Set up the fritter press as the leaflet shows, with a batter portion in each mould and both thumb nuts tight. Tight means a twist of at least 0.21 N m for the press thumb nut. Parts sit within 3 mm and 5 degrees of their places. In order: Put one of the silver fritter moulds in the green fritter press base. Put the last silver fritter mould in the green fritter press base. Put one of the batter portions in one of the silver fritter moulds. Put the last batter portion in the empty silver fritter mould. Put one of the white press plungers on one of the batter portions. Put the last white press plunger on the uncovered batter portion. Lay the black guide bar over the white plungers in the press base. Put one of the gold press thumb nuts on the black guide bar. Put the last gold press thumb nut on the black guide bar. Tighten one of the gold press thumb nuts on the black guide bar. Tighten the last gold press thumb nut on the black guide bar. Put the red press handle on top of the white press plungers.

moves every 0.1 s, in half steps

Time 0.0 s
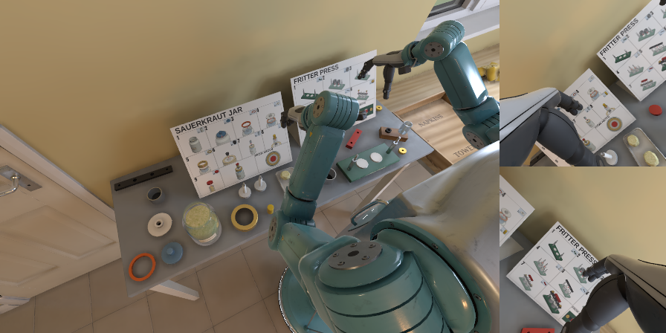C557 R598630413500600500456500590096t515488623i521606624m504606625e656623354 L529630359500600500544500410096t515512623i521394624m504394625e518633290

hold
L488506505
L471514517
L450526528e459496492
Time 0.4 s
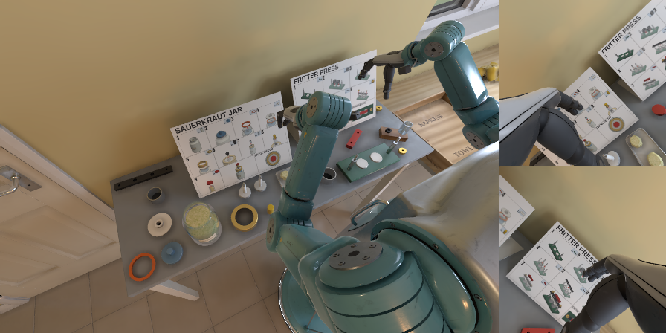C557 R598630413500600500456500590096t515488623i521606624m504606625e656623354 L526632361500600500544500410096t515512623i521394624m504394625e517633290

L430536540e423484492
L418542545e404474491
L411542546e417474491
L411542546e446480492
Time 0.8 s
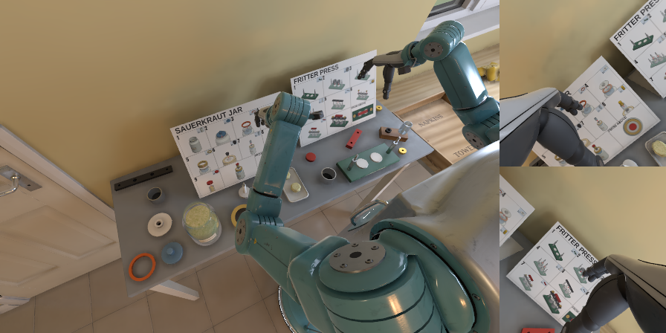C557 R598630413500600500456500590096t515488623i521606624m504606625e656623354 L508641371500600499544499410096t515512623i521394624m504394625e500629288

L415540546
L430532540
L446524531
L465516520
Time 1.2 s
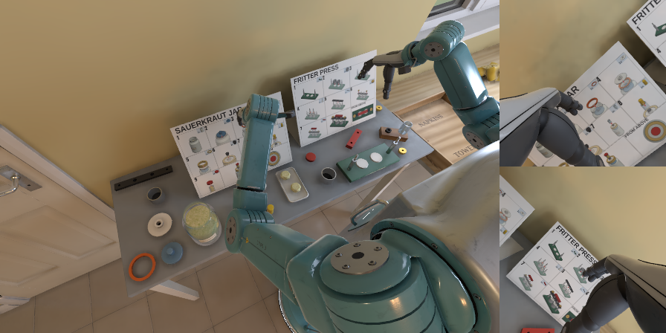C557 R598630413500600500456500590096t515488623i521606624m504606625e656623354 L494648378500600500544499410096t515512623i521394624m504394625e495626289

hold
hold
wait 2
L500500500
hold
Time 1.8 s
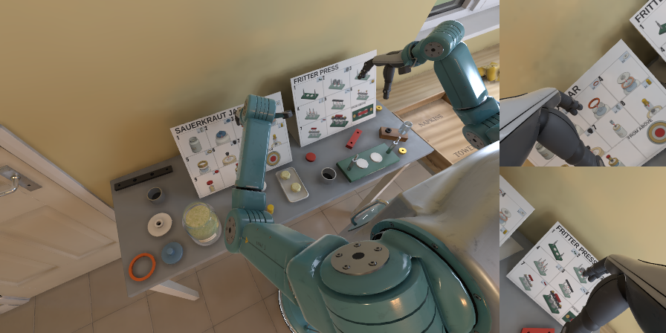C557 R598630413500600500456500590096t515488623i521606624m504606625e656623354 L493648379500600500544500410096t515512623i521394624m504394625e495625289

R500498500e497506505 Le496506503
Re497510510 L500498500e495510506
Re496512512 Le496514507
Re496512512 Le498514508
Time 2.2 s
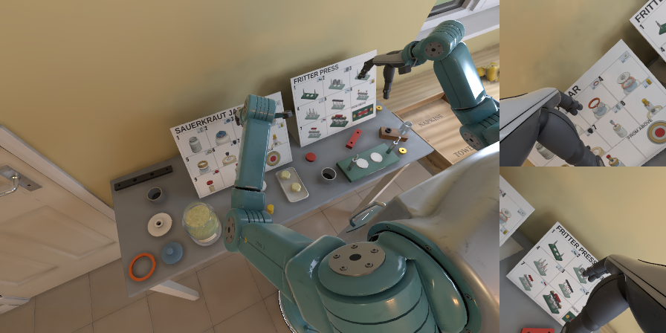C557 R598630413500600500456500590096t515488623i521606624m504606625e656624356 L493648379500600500544500410096t515512623i521394624m504394625e494627290

Re494514512 Le497518510
Re494518517 Le494520511
Re493520519 Le493522514
Re492520520 Le494524515
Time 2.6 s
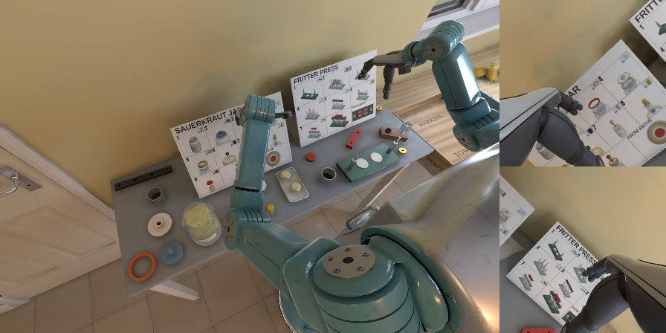C557 R598630413500600500456500590096t515488623i521606624m504606625e655628359 L493648379500600500544500410096t515512623i521394624m504394625e493631292

R500498500e489520521 L500498500e494524517
Re488522523 Le493526519
Re487522525 Le492528520
Re486522527 Le493528521
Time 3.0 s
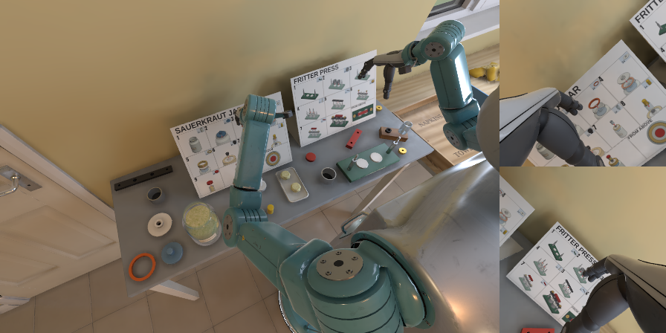C557 R598630413500600500456500590096t515488623i521606624m504606625e652633364 L493648379500600500544500410096t515512623i521394624m504394625e492637296

Re486520527 Le493526521
Re486520527 Le493526521
Re492514528 L500498500e494526524
Re511504531 Le494524524
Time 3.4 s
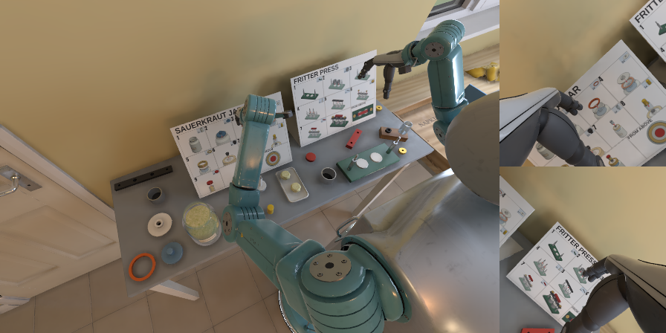C557 R598630413500600500456500590096t515488623i521606624m504606625e650637369 L493648379500600500544500410096t515512623i521394624m504394625e490643301

Re525492531 Le494524524
Re527490530 Le494522524
Re522492527 Le494522524
Re517494524 Le493522526
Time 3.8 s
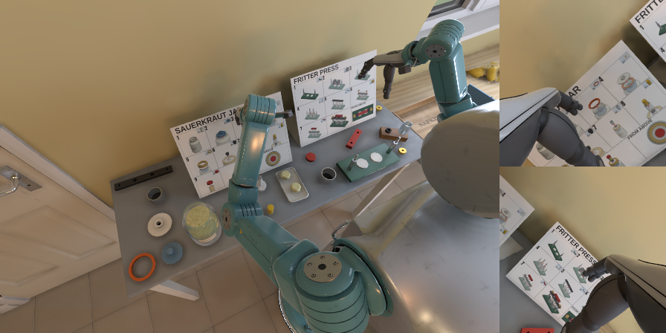C557 R598630413500600500456500590096t515488623i521606624m504606625e655635376 L493647379500600500544500410096t515512623i521394624m504394625e489648306

Re515496523 Le493522526
Re513496523 Le485518524
Re510498521 Le466504518
Re506500519 Le453494512
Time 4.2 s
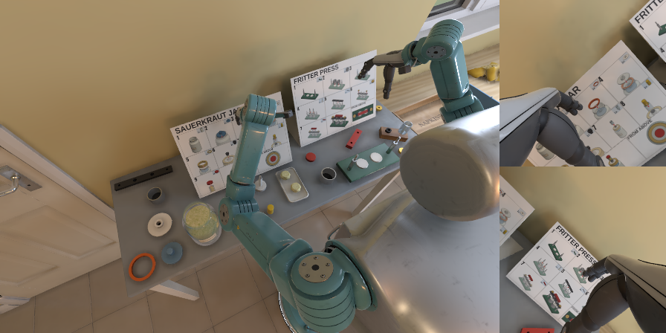C557 R598630413500600500456500590096t515488623i521606624m504606625e657634381 L494647379500600500544500410096t515512623i521394624m504394625e485651310

R500500500e504500518 Le454492510
Re504500513 L500502500e462492508
Re505500512 Le469492504
R500500500e505498507 Le476492503
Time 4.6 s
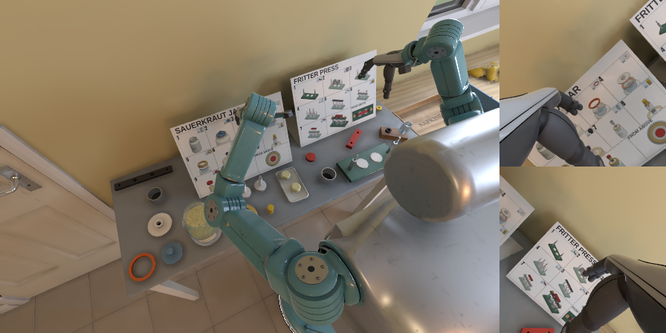C557 R598630413500600500456500590096t515488623i521606624m504606625e658634384 L493648379500600500544500410096t515512623i521394624m504394625e477649312

Re503500506 Le483496502
R500502500 L500502500
Re501502503 Le490498502
hold
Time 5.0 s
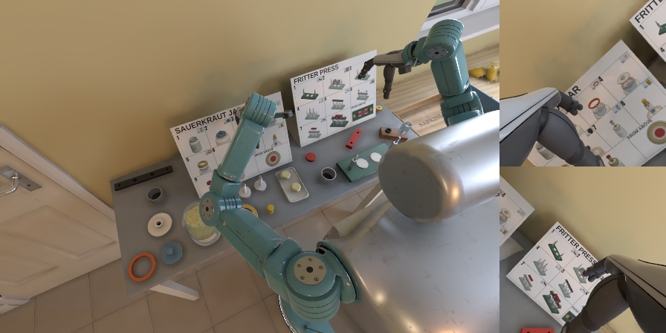C557 R598630413500600500456500590096t515488623i521606624m504606625e659634385 L494648379500600500544500410096t515512623i521394624m504394625e474648313

hold
hold
hold
hold
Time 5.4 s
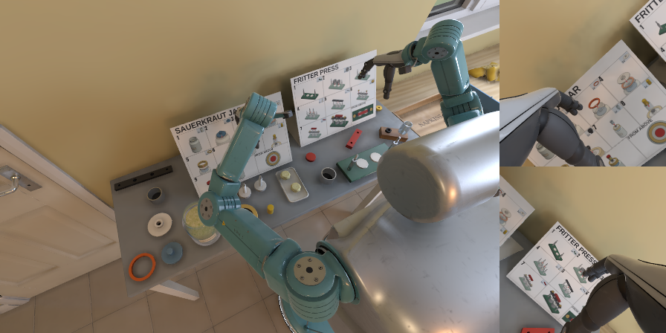C557 R598630413500600500456500590096t515488623i521606624m504606625e659634385 L493648379500600500544500410096t515512623i521394624m504394625e474648313

hold
B500501501
B501506504
B502515509
L496502500 B502525514
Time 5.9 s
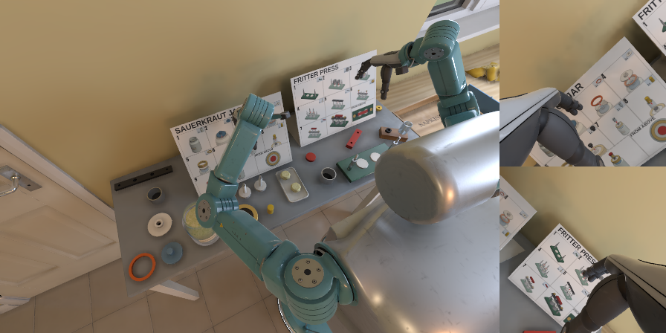C557 R594630412499600500455500589096t515488623i521606624m504606625e655634385 L490648377500600500545500411096t515512623i521394624m504394625e470648310

B503533519
B503541524
B504548528
B504554532
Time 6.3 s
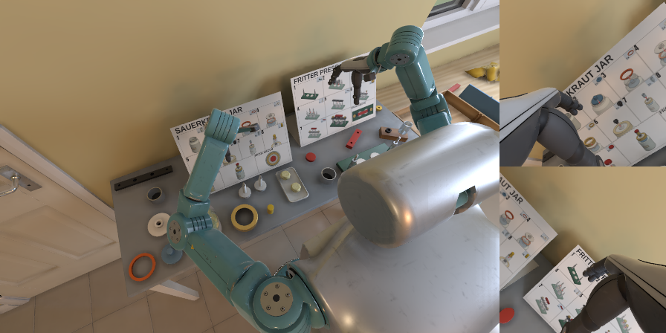C557 R568630406499600500449500586096t515488623i521606624m504606625e630634383 L466648364500600500551500414096t515512623i521394624m504394625e452648296

B504558535
B504562537
B505566539
B505568540
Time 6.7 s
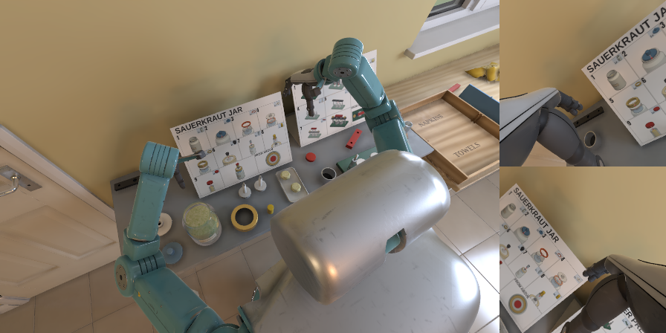C557 R528630392500600500439500580096t515488623i521606624m504606625e593634377 L432648339500600500560500420096t515512623i521394624m504394625e425648270

B505569541
B505568540
B504566539
B504564538
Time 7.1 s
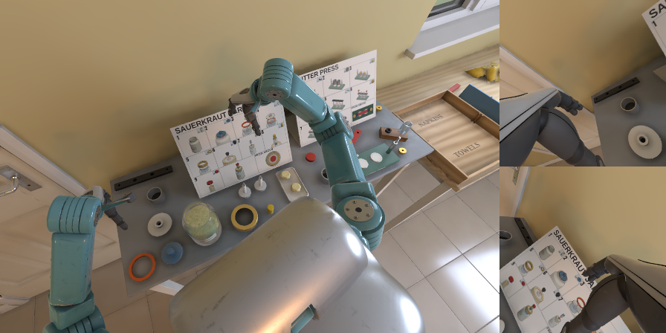C557 R486630372500600500430500571096t515488623i521606624m504606625e552634365 L397648307500600500570500428096t515512623i521394624m504394625e399648238

B504560536
B504555532
B504548529
B504542525
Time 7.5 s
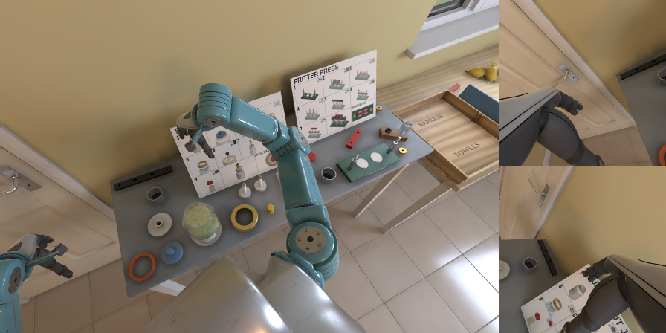C557 R453630352500600500423500564096t515488623i521606624m504606625e520634351 L372648278500600500577500436096t515512623i521394624m504394625e381648210

B503534521
B502526516
B502518510
B501509505
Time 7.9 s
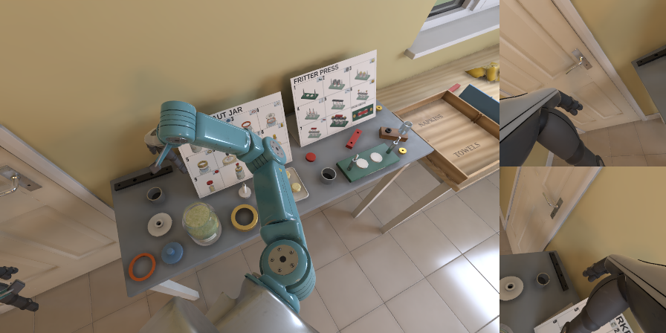C557 R438630340500600500420500560096t515488623i521606624m504606625e505634344 L360648263500600500580500440096t515512623i521394624m504394625e373648195

hold
hold
hold
hold
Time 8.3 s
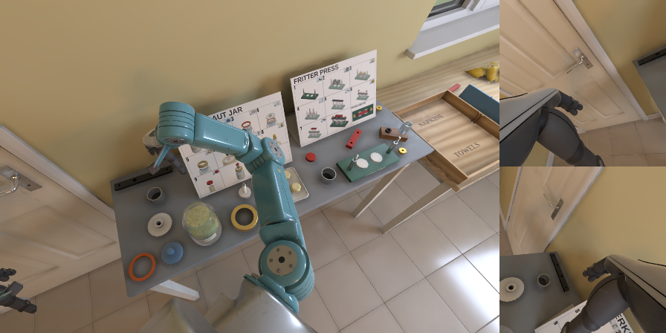C557 R438630340500600500420500560096t515488623i521606624m504606625e505634343 L360648263500600500580500440096t515512623i521394624m504394625e373648194

R496502500
R489518503500496500500t500506501i500494501m500494500e511502501
R477538506500490500500t500511501i500489501m500488500e521502502
R464558508500484500500t500508501i500493501m500489500e529504501
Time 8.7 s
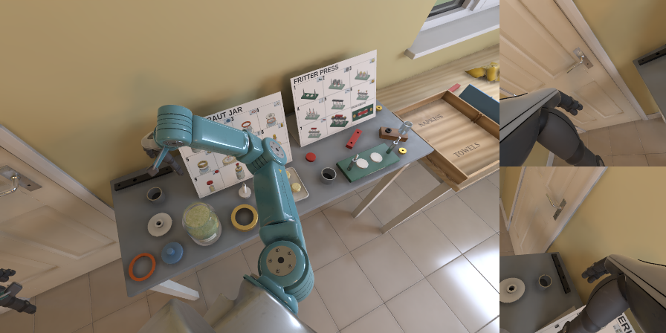C557 R435634341500600500418500557090t515494624i521599626m504600625e506634343 L360648262500600500580500440096t515512623i521394624m504394625e373648194

R454574510500480500500t500505500i500495500m500495500e519518498
R449584512500480500500t500503500i500498500e507534495
R446588513499478502500t500510501i500493501m500498500
R447588511499478502500t500501500i500501500m500499500
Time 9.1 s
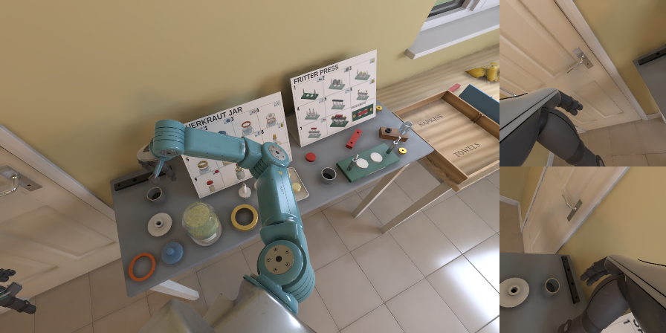C557 R425651343500600500410500544078t515501625i521593626m504594625e508640342 L360648262500600500580500440096t515512623i521394624m504394625e373648194

R450588510502478501500t500506500i500497500m500497500e485548485
R450586510502478501500t500497499i500502499m500499500e480546483
R448584514499478502500
R447582515499478502500t500496500m500501500
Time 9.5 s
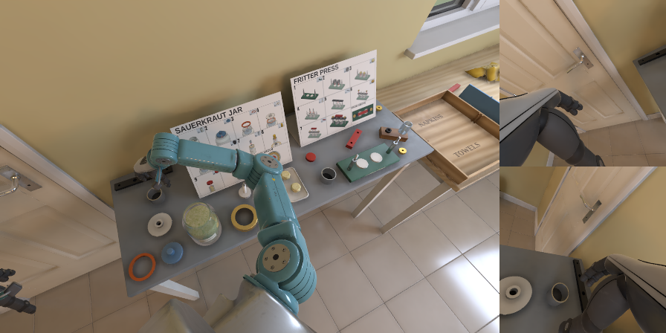C557 R414669345500600499404500529076t515502624i521593625m504593625e504649339 L360648262500600500580500440096t515512623i521394624m504394625e373648194

R445582514502478501500
R447580511502478501500
R452576509502480501500
R462560508499484502500
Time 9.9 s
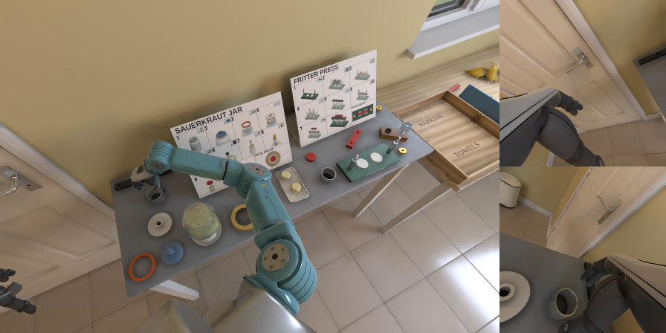C557 R403686348500600500401500513078t515500625i521594625m504593625e496654335 L360648262500600500580500440096t515512623i521394624m504394625e373648194

R472544506499488502500
R485522503502494501500
hold
hold
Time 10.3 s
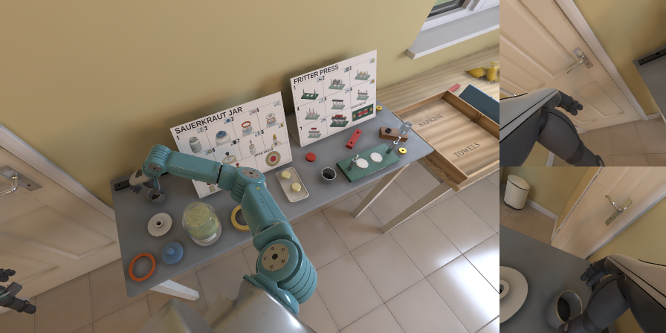C557 R399692349500600500400500508078t515500625i521594625m504593625e492656333 L360648262500600500580500440096t515512623i521394624m504394625e373648194

hold
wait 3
R502500501
hold
hold
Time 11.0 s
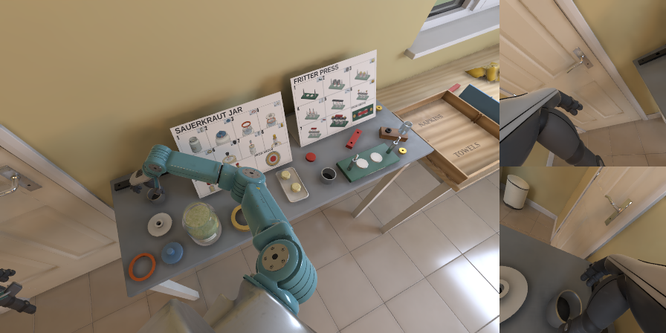C557 R399692349500600500400500508078t515500625i521594625m504593625e492656334 L360648262500600500580500440096t515512623i521394624m504394625e373648194

hold
R501518503
R500536504
R501544503
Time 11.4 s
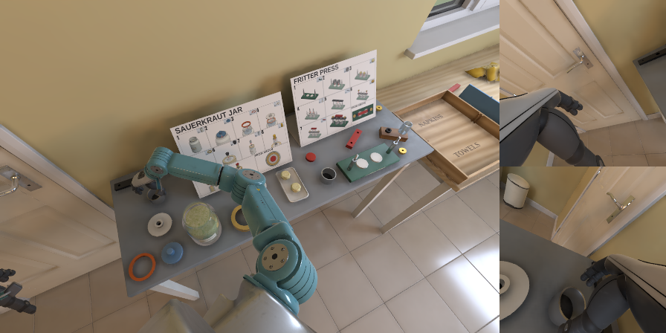C557 R400697350500600500400500508078t515500625i521594625m504593625e493657333 L360648262500600500580500440096t515512623i521394624m504394625e373648194

R502542501t500502500i500496500m500497500
R502534501t500508500i500491500m500492500
R500526500t500511500i500487500m500488500
R500514500t500511500i500487500m500488500
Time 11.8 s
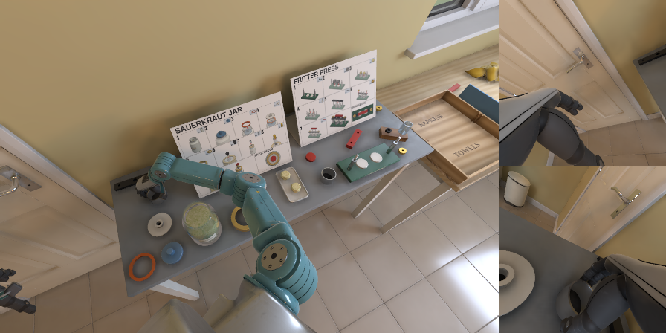C557 R400703350500600500400500508059t515509625i521583625m504584625e493660332 L360648262500600500580500440096t515512623i521394624m504394625e373648194

Rt500510500i500495500m500490500
Rt500503500i500501500m500495500
Rt500501500i500498500m500499500
Rt500508499i500493499m500497499
Rt501516498i500488499m500495499
Rt501518498i500488499m500494499
Rt501519497i499487498m500492498
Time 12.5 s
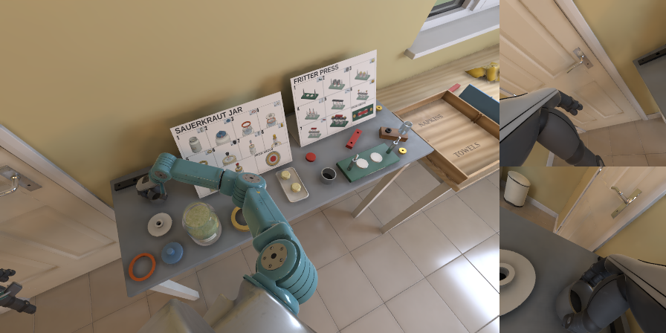C557 R400704350500600500400500508051t515513624i522578625m504579625e493660331 L360648262500600500580500440096t515512623i521394624m504394625e373648194

Rt501519497i499487498
hold
R500496500
R501478498
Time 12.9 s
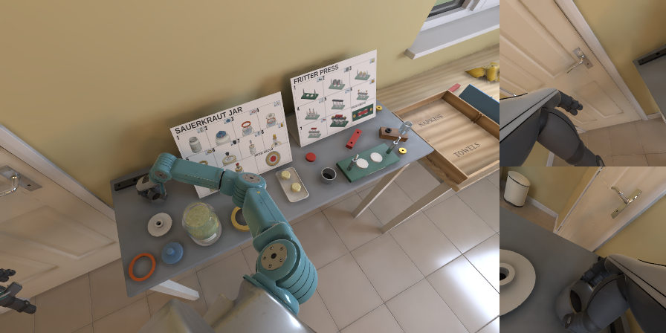C557 R400703350500600500400500508051t516513624i521578625m504578625e493660331 L360648262500600500580500440096t515512623i521394624m504394625e373648194

R502454496
R512428490
R522410484
R532400478
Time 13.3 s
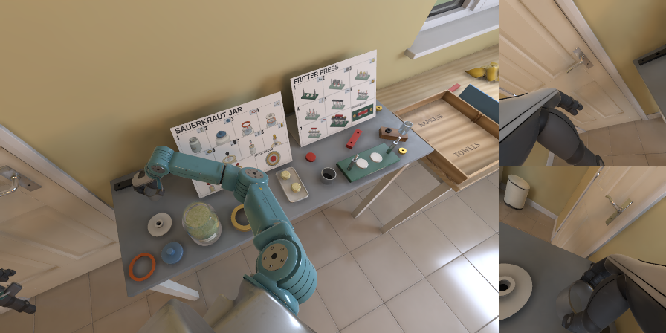C557 R402690348500600500400500508051t516513624i521578625m504578625e495656334 L360648262500600500580500440096t515512623i521394624m504394625e373648194

R535398475
R537402476e522462523
R533408479e517460520
R527426482
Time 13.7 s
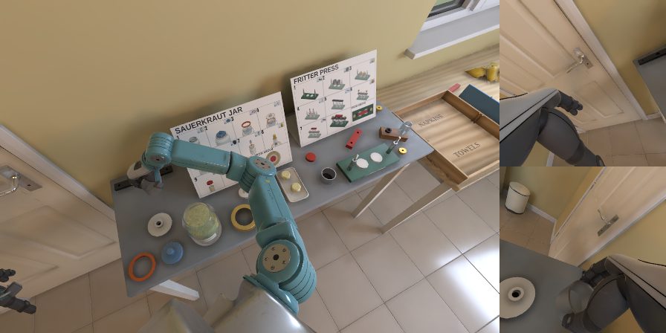C557 R410669343499600501400499508051t516513624i521578625m504578625e500649339 L360648262500600500580500440096t515512623i521394624m504394625e373648194

R518446487
R508472493
R503490499
hold
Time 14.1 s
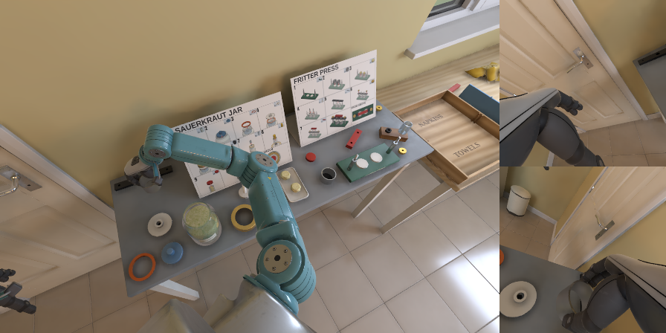C557 R412662341500600500400500508051t516513624i521578625m504578625e500646340 L360648262500600500580500440096t515512623i521394624m504394625e373648194

hold
B500499498
Rt500519497m501492499 B500497491
B500494481
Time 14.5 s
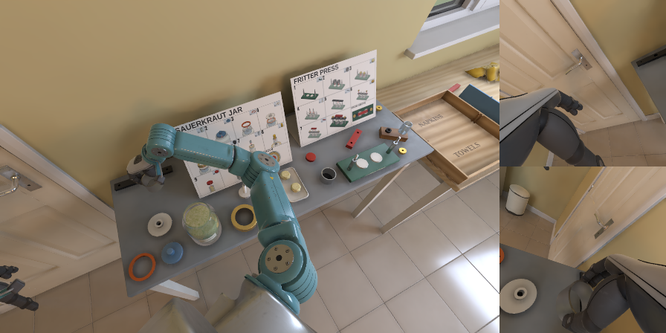C557 R415662343500600500400500510051t515513624i521578625m504578625e502646340 L361648265500600500579500439096t515512623i521394624m504394625e373648196

B500491471
B500489462
B500486454
B500484446
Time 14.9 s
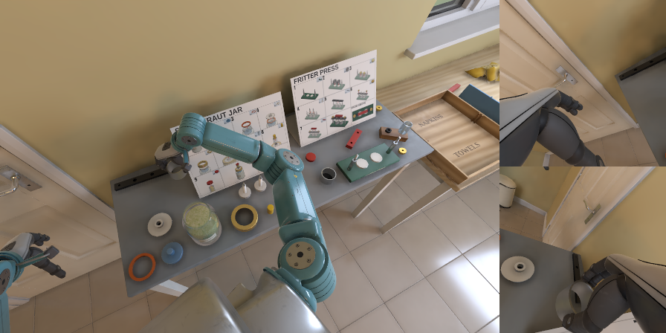C557 R435662356500600500402500522051t515513624i521578625m504578626e519646342 L372648285500600500571500429096t515512623i521394624m504394625e375648213

B499482439
B499480433
B499479428
B499478424
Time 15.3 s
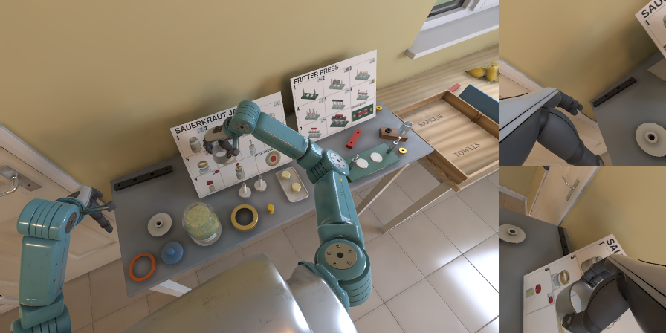C557 R473662371500600500409500542051t515513624i521578625m504578626e551646340 L397648315500600500554500416096t515512623i521394624m504394625e383648242

B499477422
B499476421
B499476421
B499477422
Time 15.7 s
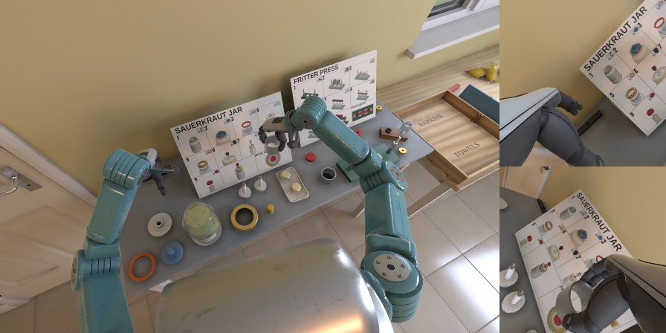C557 R519662378500600500422500563051t515513624i521578625m504578626e587646329 L432648342500600500532500405096t515512623i521394624m504394625e401648275

B499478424
B499479428
B499480433
B499482438
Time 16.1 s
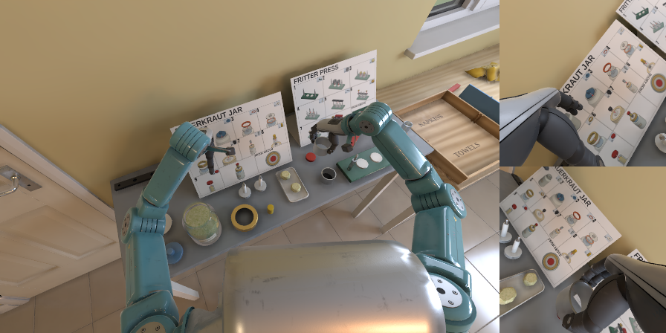C557 R561662375500600500437500578051t515513624i521578625m504578626e617646312 L468648359500600500511500401096t515512623i521394624m504394625e424648300

B499484445
B500486453
B500489462
B500492471
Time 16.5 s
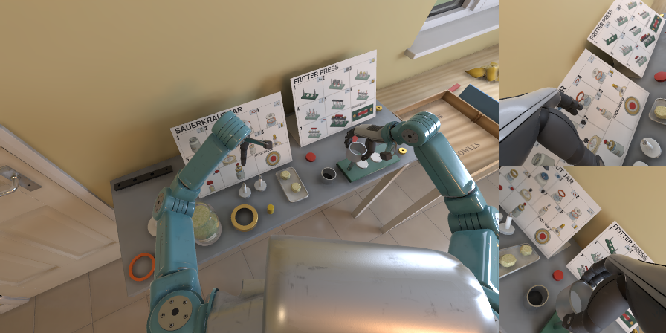C557 R586662368500600500449500586051t515513624i521578625m504578626e635646297 L492648365500600500498500400096t515512623i521394624m504394625e442648314

B500494480
B500497490
hold
hold
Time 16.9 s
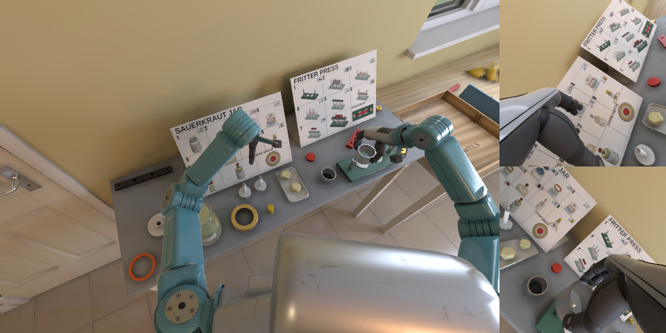C557 R591662367500600500451500587051t515513624i521578625m504578626e639646293 L496648366500600500495500400096t515512623i521394624m504394625e447648317

hold
hold
R504500502
R512500511
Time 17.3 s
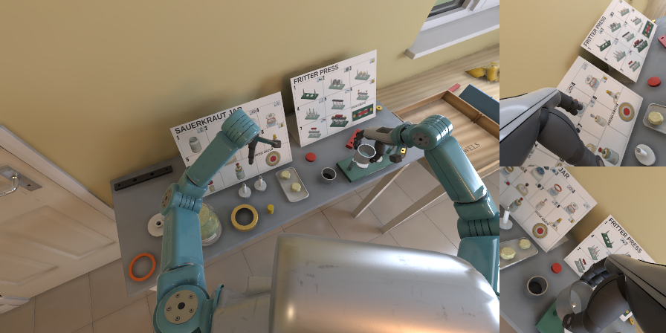C557 R591662367500600500451500587051t515513624i521578625m504578626e639646293 L496648365500600500495500400096t515512623i521394624m504394625e447648317

R526502524500502500500
R541508542500504500500
R553518554500504500500
R557534556499506502500
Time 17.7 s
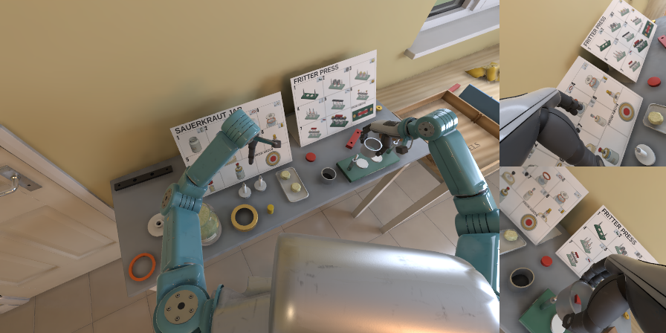C557 R600665376500600500453500588051t515513624i521578625m504578626e637645295 L496648366500600500495500400096t515512623i521394624m504394625e447648317

R555550551499506502500
R543568538502506501500
R528582528503506499500
R515586515501506498500
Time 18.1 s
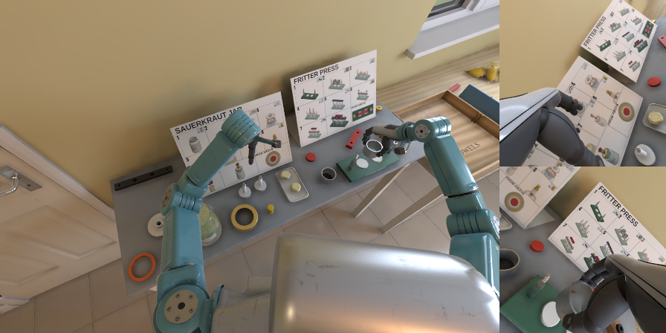C557 R608680384499600500457500590051t515513624i521578625m504578626e635648296 L496648366500600500495500400096t515512623i521394624m504394625e447648317

R508580506500504500500
R502562501500504500500
R500544500
R498522499
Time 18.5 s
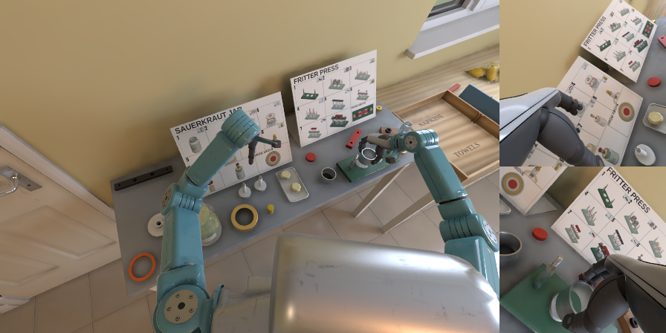C557 R609692384499600499459500591051t515513624i521578625m504578626e633653294 L496648366500600500495500400096t515512623i521394624m504394625e447648317

hold
hold
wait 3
R499498502
hold
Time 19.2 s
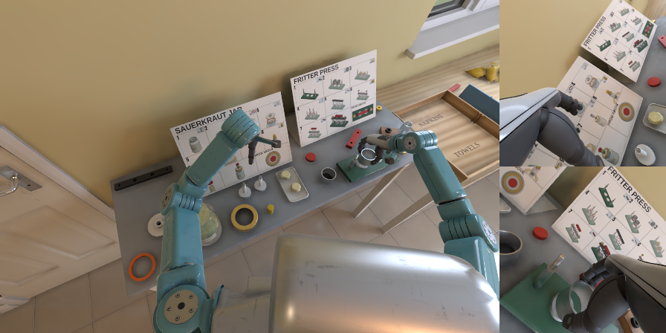C557 R609692384499600499459500591051t515513624i521578625m504578626e633654294 L496648366500600500495500400096t515512623i521394624m504394625e447648317

R497500501
hold
hold
R499510497502500501500
R496518495
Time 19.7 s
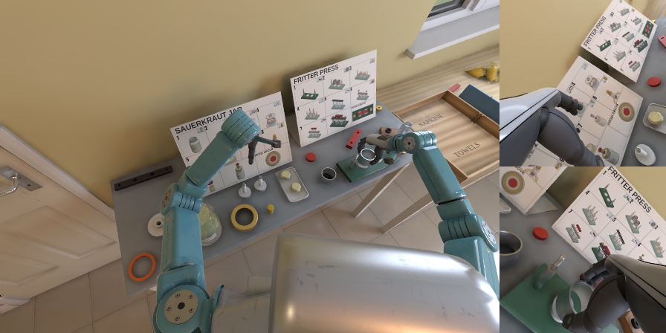C557 R608693384499600500459500591051t515513624i521578625m504578626e633654294 L496648366500600500495500400096t515512623i521394624m504394625e447648317

R496522495503500499500
R495520497
R496520498
R498516499t501515499i499490499m501494499
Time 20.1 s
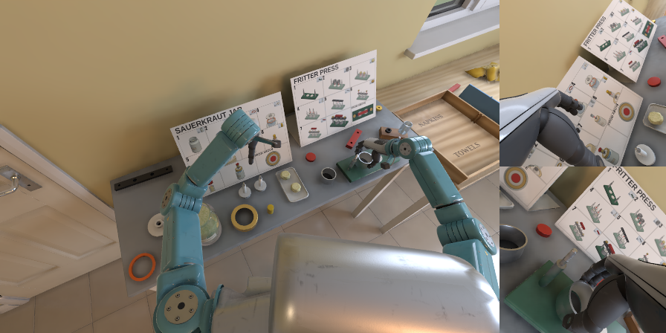C557 R607697384499600501459499591051t515513624i521578625m504578626e633657292 L496648366500600500495500400096t515512623i521394624m504394625e447648317

R500510500t500505500i500497500m500498500
Rt500499500i500501500m500501500
Rt500499500i500501500m500501500
Rt500499500i500502500m500502500
Rt500498500i500502500m500502500
